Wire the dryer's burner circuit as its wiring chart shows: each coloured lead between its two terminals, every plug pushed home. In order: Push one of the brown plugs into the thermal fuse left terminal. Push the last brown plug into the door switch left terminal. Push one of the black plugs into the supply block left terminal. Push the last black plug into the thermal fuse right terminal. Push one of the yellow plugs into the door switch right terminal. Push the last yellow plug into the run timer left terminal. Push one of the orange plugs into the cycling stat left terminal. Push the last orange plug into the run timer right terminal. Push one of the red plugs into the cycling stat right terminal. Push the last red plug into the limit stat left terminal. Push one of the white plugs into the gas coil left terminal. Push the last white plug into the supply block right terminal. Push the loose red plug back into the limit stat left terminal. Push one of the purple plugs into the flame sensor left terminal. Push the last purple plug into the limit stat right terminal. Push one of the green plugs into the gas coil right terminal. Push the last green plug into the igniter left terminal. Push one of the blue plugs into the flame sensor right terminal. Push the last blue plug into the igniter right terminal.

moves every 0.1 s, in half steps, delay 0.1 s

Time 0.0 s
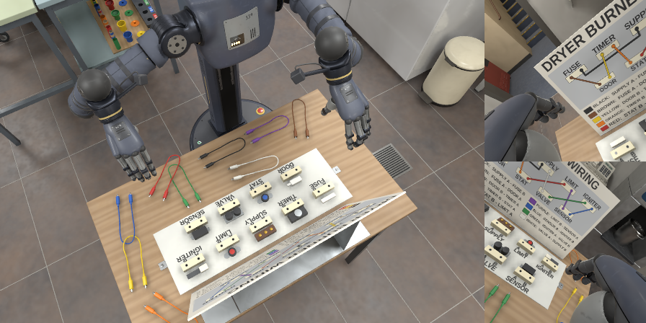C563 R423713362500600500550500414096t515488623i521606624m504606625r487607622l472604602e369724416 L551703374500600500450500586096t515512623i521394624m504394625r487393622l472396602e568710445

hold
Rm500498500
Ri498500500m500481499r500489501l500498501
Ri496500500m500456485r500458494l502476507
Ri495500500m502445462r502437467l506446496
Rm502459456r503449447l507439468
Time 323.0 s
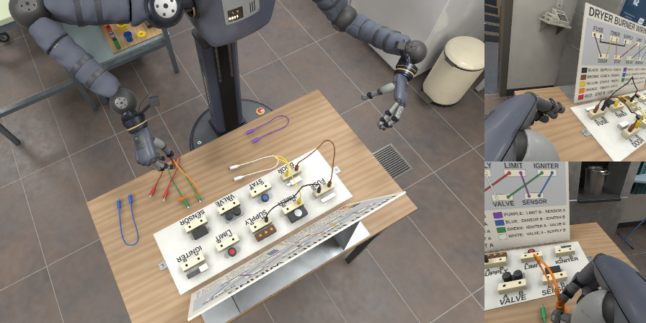C563 R436741372554584496494500400001t516534624i516557626m507544567r490542560l479540554e359657439 L593749420424559473473509596096t515512623i521394624m504394625r487393622l472396602e582745519

hold
hold
R505484497
R512468497e509470496
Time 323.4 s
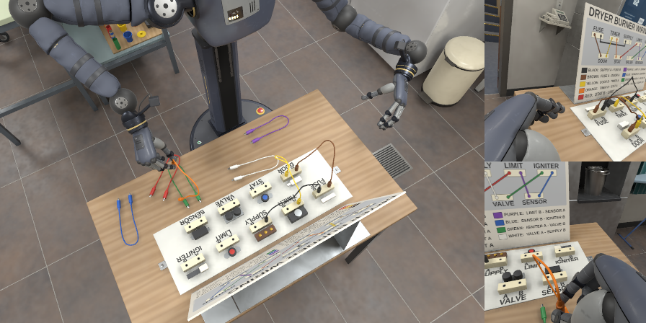C563 R437739371554584496494500400001t516534624i516557626m507544567r490542560l479540554e359656439 L593749420424559473473509596096t515512623i521394624m504394625r487393622l472396602e582745519

R516458497
R517460499t499505499i501495499m500500501r500499501l500500501
R513476500
R504492500
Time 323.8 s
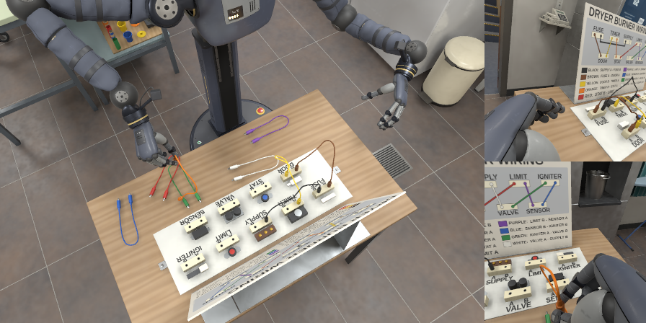C563 R440733371554584496494500400001t515534624i516557626m507544568r490541561l479540555e361650438 L594749420424559473473509596096t515512623i521394624m504394625r487393622l472396602e582744520

hold
hold
hold
R500498500
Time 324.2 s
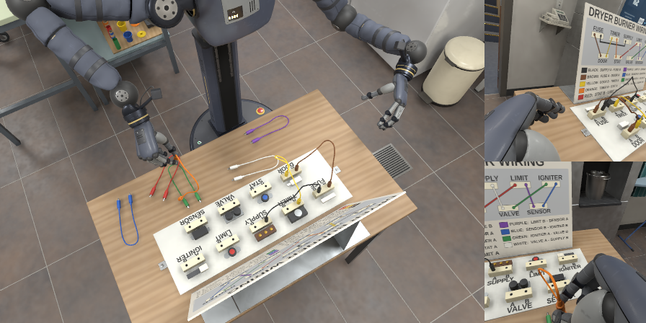C563 R440733371554584496494500400001t515534624i516557626m507544568r490541561l479540555e361650438 L593749420424559473473509596096t515512623i521394624m504394625r487393622l472396602e582744520

hold
R502500499
R510500497500498500500
R519500493500494500500
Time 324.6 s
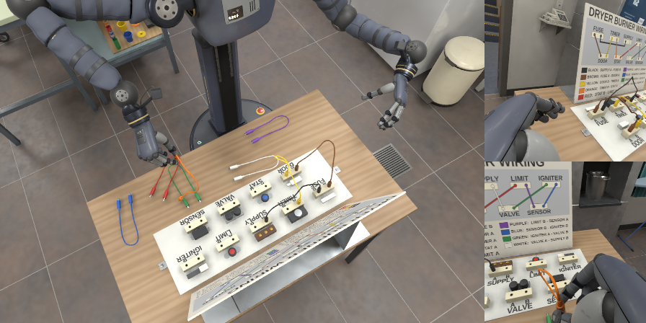C563 R440733371554584496494499400001t515534624i516557626m507544568r490541561l479540555e361650437 L593749420424559473473509596096t515512623i521394624m504394625r487393622l472396602e582744520

R531502490499490498500
R541502489499488498500e502526468
R549502487499486498500
R556500487499484498500
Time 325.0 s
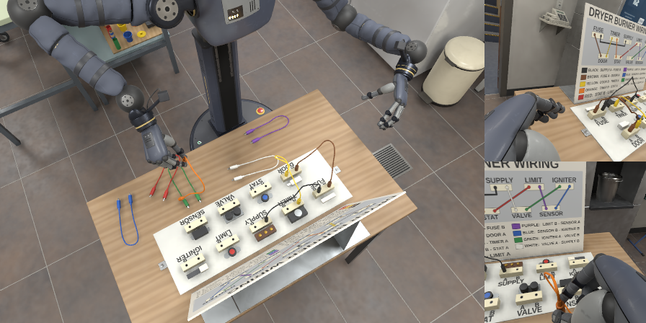C563 R450733368555584502504499400001t515534624i516557626m507544568r490541561l479540555e362655430 L593749420424559473473509596096t515512623i521394624m504394625r487393622l472396602e582744520

R563500488499482498500e508548456
R567498488498482496500
R571496491500482496500
R568494494500482496500
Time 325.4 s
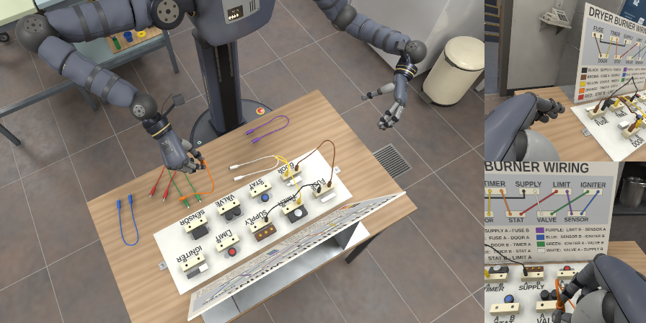C563 R465733366556582509518499402001t515534624i516557626m507544568r490541561l479540555e364667421 L593749420424559473473509596096t515512623i521394624m504394625r487393622l472396602e582744520

R561492498498484496500
R549490496498486496500
R539490497498488496500e512582488 Le500502500
R526492499500490496500t502505499e509588500
